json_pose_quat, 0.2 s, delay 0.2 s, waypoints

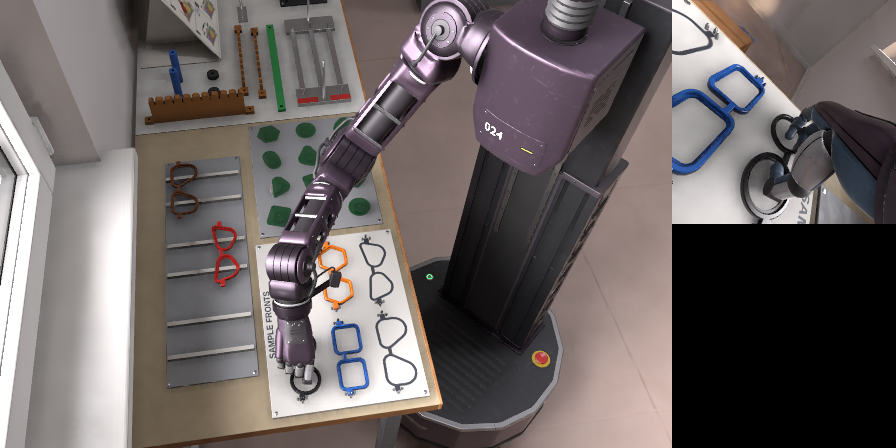R 524 -82 3, 4 -2 -100, 63 77 1, 21, tips 14 16 90, 14 62 92, 6 37 62, -8 34 55, -18 33 50. Base. Camera 850 285 1119, -43 -39 -82, -67 74 1
{"arm": {"position": [0.524, -0.082, 0.003], "rotation": [0.023, 0.337, 0.941, -0.003], "gripper": 0.021, "thumb": [0.014, 0.016, 0.090], "index": [0.014, 0.062, 0.092], "middle": [0.006, 0.037, 0.062], "ring": [-0.008, 0.034, 0.055], "little": [-0.018, 0.033, 0.050]}, "base": [0.000, 0.000, 0.000]}

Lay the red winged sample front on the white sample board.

{"arm": {"position": [0.520, -0.093, 0.023], "rotation": [0.019, 0.341, 0.940, -0.001], "thumb": [0.014, 0.016, 0.091], "little": [-0.018, 0.033, 0.049]}, "base": [0.000, 0.000, 0.001]}
